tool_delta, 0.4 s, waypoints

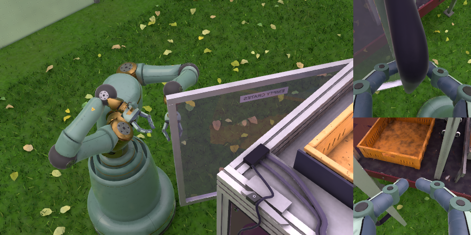R -147 909 795, 76 50 -42, -48 0 -88, 5, tips 0 -8 96, 0 8 96. L -91 1066 881, -4 65 -76, -100 0 6, 16, tips 0 14 97, 0 -12 97. Camera 1980, -5 73 68, 100 7 0

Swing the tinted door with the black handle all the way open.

R500500500500500500501t500501499i500500500 L500500500500500500484t500490496i500512495
